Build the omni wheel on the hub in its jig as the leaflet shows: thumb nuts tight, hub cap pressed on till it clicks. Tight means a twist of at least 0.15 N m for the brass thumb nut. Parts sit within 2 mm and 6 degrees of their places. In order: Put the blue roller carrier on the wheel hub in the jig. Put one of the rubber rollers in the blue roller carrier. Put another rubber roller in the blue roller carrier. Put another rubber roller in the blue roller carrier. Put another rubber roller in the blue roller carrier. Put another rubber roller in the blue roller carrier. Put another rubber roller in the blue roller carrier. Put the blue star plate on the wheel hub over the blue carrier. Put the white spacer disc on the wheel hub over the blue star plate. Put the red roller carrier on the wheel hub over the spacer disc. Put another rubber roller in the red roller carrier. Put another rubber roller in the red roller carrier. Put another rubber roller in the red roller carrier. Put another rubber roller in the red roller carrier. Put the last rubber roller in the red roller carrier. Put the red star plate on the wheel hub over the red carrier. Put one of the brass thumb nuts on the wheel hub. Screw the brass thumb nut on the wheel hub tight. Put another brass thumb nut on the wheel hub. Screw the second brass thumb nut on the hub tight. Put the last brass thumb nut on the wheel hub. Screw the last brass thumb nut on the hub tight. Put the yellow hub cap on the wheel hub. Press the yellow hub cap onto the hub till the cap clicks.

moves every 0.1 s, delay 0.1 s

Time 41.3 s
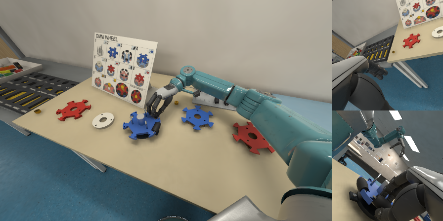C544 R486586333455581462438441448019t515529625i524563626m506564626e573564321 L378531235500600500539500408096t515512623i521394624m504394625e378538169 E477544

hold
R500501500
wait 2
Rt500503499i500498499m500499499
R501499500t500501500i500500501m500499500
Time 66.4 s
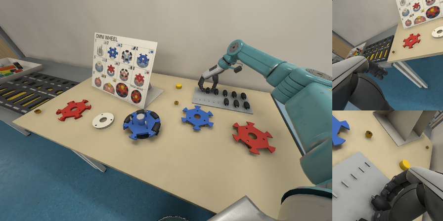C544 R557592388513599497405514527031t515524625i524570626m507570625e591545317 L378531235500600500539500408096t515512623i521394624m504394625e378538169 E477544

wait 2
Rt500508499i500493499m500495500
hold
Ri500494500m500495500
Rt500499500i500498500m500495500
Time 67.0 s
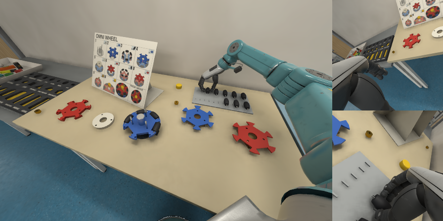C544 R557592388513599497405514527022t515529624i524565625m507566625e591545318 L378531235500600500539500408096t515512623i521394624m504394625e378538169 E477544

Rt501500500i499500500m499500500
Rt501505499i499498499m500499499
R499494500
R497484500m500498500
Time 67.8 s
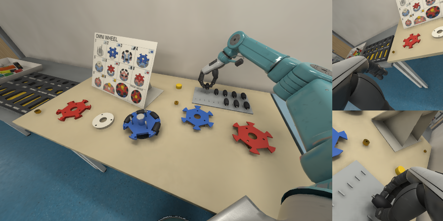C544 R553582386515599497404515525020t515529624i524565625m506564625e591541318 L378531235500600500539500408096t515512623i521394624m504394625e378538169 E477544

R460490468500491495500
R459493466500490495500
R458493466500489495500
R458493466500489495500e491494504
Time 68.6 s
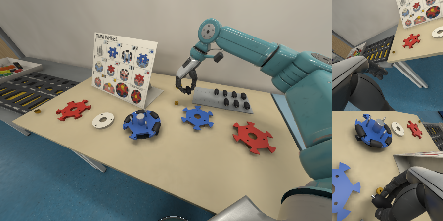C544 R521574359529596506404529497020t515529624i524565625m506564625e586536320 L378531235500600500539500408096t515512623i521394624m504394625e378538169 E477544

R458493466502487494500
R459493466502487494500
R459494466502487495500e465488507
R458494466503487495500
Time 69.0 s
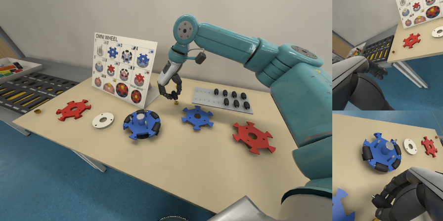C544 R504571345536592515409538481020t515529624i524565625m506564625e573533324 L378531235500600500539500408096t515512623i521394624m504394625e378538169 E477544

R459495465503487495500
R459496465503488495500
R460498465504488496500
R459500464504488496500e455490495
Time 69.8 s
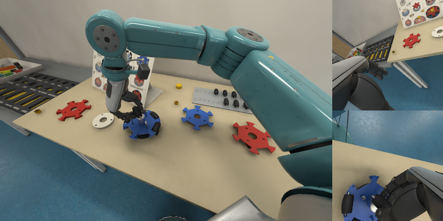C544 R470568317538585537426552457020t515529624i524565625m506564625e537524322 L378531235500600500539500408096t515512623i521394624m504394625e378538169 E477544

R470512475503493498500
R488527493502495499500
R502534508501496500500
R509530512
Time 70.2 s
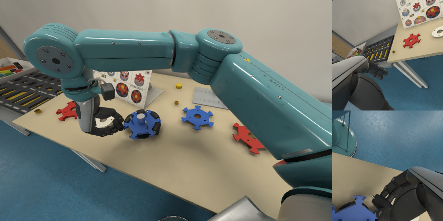C544 R459572307538582544433557452020t514530624i524564625m506565625e523526317 L378531235500600500539500408096t515512623i521394624m504394625e378538169 E477544

R508519509
hold
hold
hold
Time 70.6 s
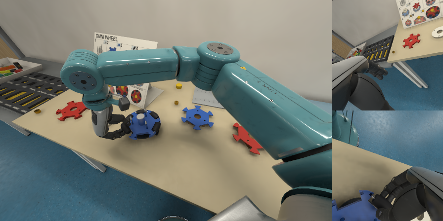C544 R461582311536581545434557451020t514530624i524564625m506565625e526531320 L378531235500600500539500408096t515512623i521394624m504394625e378538169 E477544

R500503500499504499500e499497499
R501506501499507499500
R501506501499506499500
R501505500
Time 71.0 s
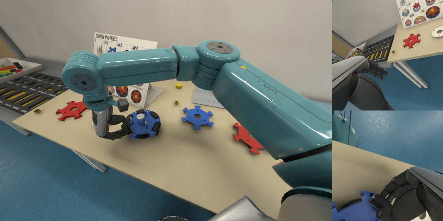C544 R461583311539582543432557454020t514530624i524564625m506565625e526530319 L378531235500600500539500408096t515512623i521394624m504394625e378538169 E477544

hold
R500501499499500500500
R500502500495500496500
R499503501491500492500
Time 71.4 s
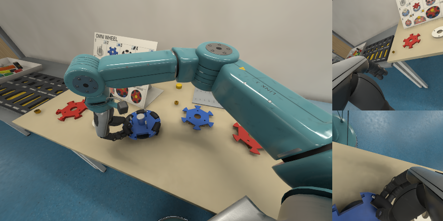C544 R461585311541582541431557455020t514530624i524564625m506565625e526531319 L378531235500600500539500408096t515512623i521394624m504394625e378538169 E477544

R498505502493499494500
R498505501
R500503501
hold
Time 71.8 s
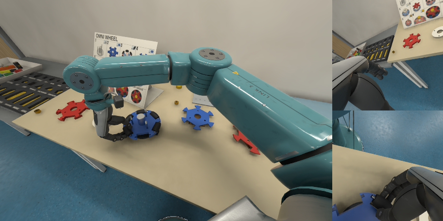C544 R461586311546582534436558449020t514530624i524564625m506565625e523533318 L378531235500600500539500408096t515512623i521394624m504394625e378538169 E477544

hold
R500500500t500502500i500499500m500499500
Rt501500500i500499500m500499500
R499499500t500499500i500501500m500501500
R499498499t500498500i500502500m500502500
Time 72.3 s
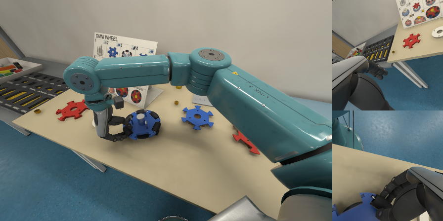C544 R461587311546582534436558449021t514529624i524565625m507565625e523533318 L378531235500600500539500408096t515512623i521394624m504394625e378538169 E477544

R497494497t500498500i500503500m500503500
R495491496t500497500i500503500m500503500
R492487494t500497500i500503500m500503500
R491482494499501500500t501497500
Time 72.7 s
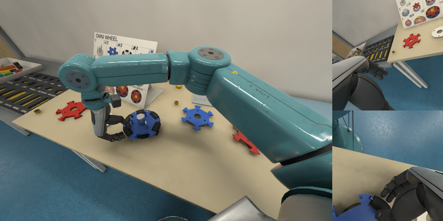C544 R460585310546582534436558449025t514527624i524567625m507567625e521532318 L378531235500600500539500408096t515512623i521394624m504394625e378538169 E477544

R495472496499503500500
R503466500499505501500i500501500
R524472510498507503500e530487511
R545484522497509505500e553493521
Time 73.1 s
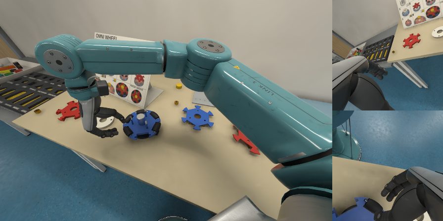C544 R458576308547582532435557450030t515524625i524569625m507570626e520528316 L378531235500600500539500408096t515512623i521394624m504394625e378538169 E477544

R558494528497511505500e566499522
R560498529497513505500
R560500528497514506500
R560501528497515506500
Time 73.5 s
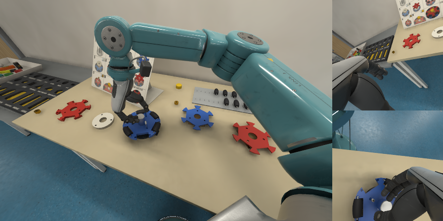C544 R479570318545587522423550460031t515524624i524570625m507570626e545527324 L378531235500600500539500408096t515512623i521394624m504394625e378538168 E477544

R560503528497515506500
R560505528498515507500e568511489
R560507528498516507500e565510483
R560507528499516507500
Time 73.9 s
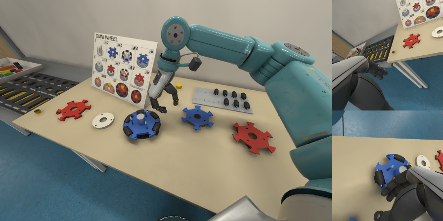C544 R504571330539592509411540476031t515524624i524570625m507570626e574532323 L378531235500600500539500408096t515512623i521394624m504394625e378538168 E477544

R560507528499515507500
R560507528500515507500
R560507527500515507500
R560507527500515506500
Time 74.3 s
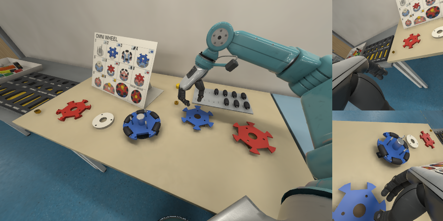C544 R528574341529596500404529497031t515524624i524570625m507570626e598537313 L378531235500600500539500408096t515512623i521394624m504394625e378538169 E477544

R560507528501514506500
R559507527502513506500
R557506525502511505500
R552506523501509504500
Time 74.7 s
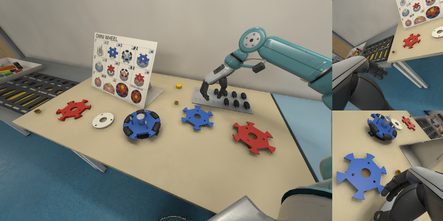C544 R550577351521598496403521514031t515524624i524570625m507570626e612541301 L378531235500600500539500408096t515512623i521394624m504394625e378538169 E477544

R543506520501507503500
R533504515501505502500
R519502508
R507501503
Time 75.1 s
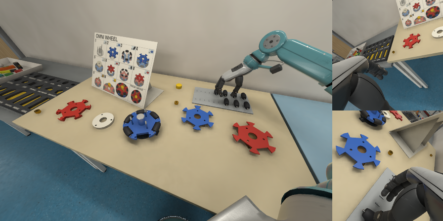C544 R571580361513599495405514527031t515524624i524570625m507570626e616541296 L378531235500600500539500408096t515512623i521394624m504394625e378538169 E477544

hold
R499500500500501500500
hold
hold
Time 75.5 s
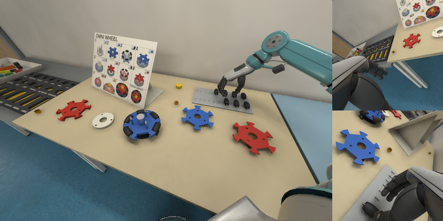C544 R573580362514599496405514527031t515524624i524570625m507570626e616541296 L378531235500600500539500408096t515512623i521394624m504394625e378538169 E477544

R501510500
R502520500501500500500
R503524500
R503520500
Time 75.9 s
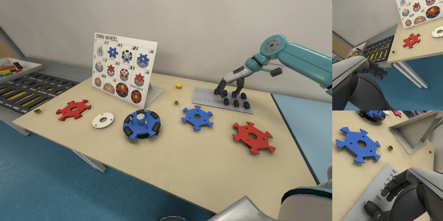C544 R573584362513599496405514528031t515524624i524570625m507570626e617542295 L378531235500600500539500408096t515512623i521394624m504394625e378538169 E477544

R502516499
R501513499
R501508500
hold
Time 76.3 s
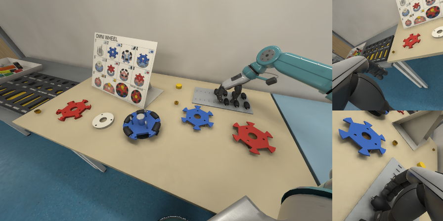C544 R574591361513599496405514528031t515524624i524570625m507570626e618543294 L378531235500600500539500408096t515512623i521394624m504394625e378538169 E477544

R500500500
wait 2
Rt500506500i500495500m500494500
hold
Ri500495500m500494500
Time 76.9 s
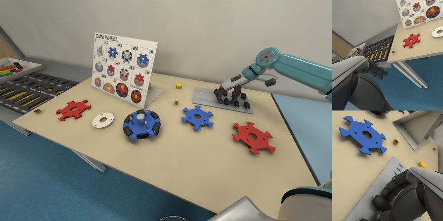C544 R574592362513599496405514528029t515525625i524569625m507568626e618543294 L378531235500600500539500408096t515512623i521394624m504394625e378538169 E477544

Ri500495500m500495500
Rt500502499i500499499m500498499
Rt500505498i500499499
R499495500
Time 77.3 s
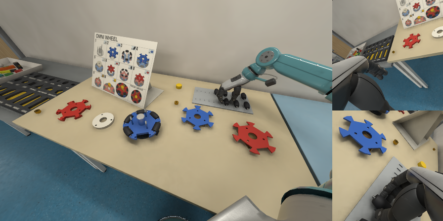C544 R574592362513599496405514528020t515528625i524564625m507563626e618543294 L378531235500600500539500408096t515512623i521394624m504394625e378538169 E477544

R498485500t500506499i500498500m500497499
R492475498500496499500e498493504
R482468493500491498500t500504500
R471471486500486496500
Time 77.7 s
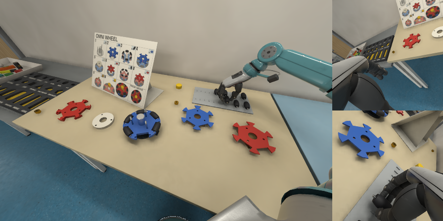C544 R573586361514599497405514527020t515529624i524564625m507564625e617542295 L378531235500600500539500408096t515512623i521394624m504394625e378538169 E477544

R463482478500482495500
R458491473501479495500
R457494471501477495500
R456494471501475495500
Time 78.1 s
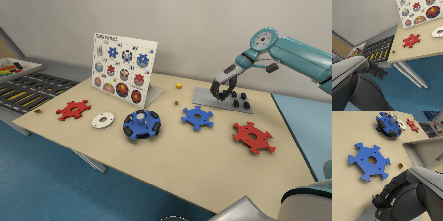C544 R559578353520598502402520503020t515529625i524564625m507564625e614540299 L378531235500600500539500408096t515512623i521394624m504394625e378538169 E477544

R456494471502474495500
R456494471503473495500e478493521
R457495471504472494500
R458495471504471495500
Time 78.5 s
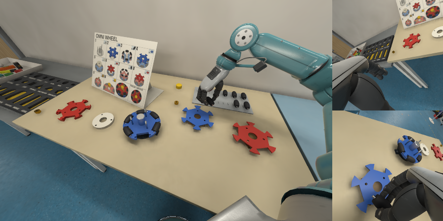C544 R541575341525596514410529468020t515529625i524564625m507564625e606539307 L378531235500600500539500408096t515512623i521394624m504394625e378538169 E477544

R458495470504470496500
R458494470505470496500
R458495470506471496500e461490521
R458495471506471497500e460488518
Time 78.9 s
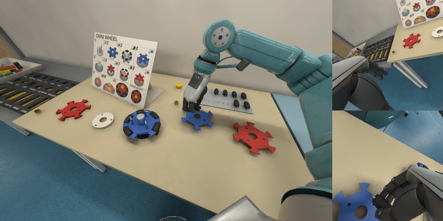C544 R526573331523593529429537440020t515529625i524564625m507564625e593536316 L378531235500600500539500408096t515512623i521394624m504394625e378538169 E477544

R459495471506471498500
R459494471506472499500
R459495471506473500500
R459495470506475501500t501505499
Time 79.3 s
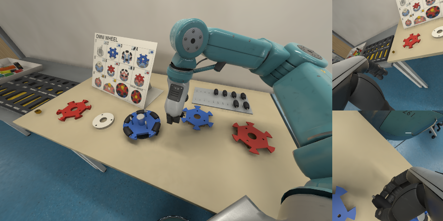C544 R506571318509588547465547419020t515529625i524564625m507564625e574532324 L378531235500600500539500408096t515512623i521394624m504394625e378538169 E477544

R461496468505476501500
R464499467505477501500e456491501
R466504467504479502500e458492498
R471514478503483502500e468503499
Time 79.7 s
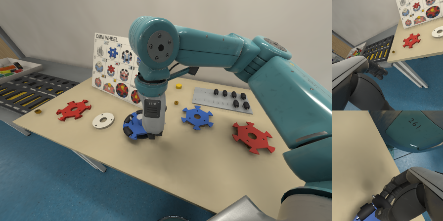C544 R489569305491584554494554416020t515529625i524564625m507563625e555529325 L378531235500600500539500408096t515512623i521394624m504394625e378538169 E477544

R479527498502488502500e483515501
R486532513501494501500
R492528516
R496518512500499500500
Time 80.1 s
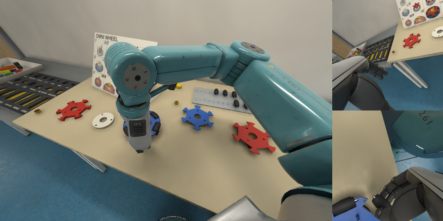C544 R479578302479582554509557418020t516529625i524564625m507563625e546532325 L378531235500600500539500408096t515512623i521394624m504394625e378538169 E477544

R499508506
hold
hold
hold
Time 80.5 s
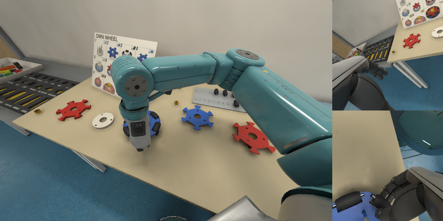C544 R478583305479582554509557418020t516529625i524564625m507563625e546536326 L378531235500600500539500408096t515512623i521394624m504394625e378538169 E477544

R499502500501499500500
R498505500501498500500
R498506500
R500504501
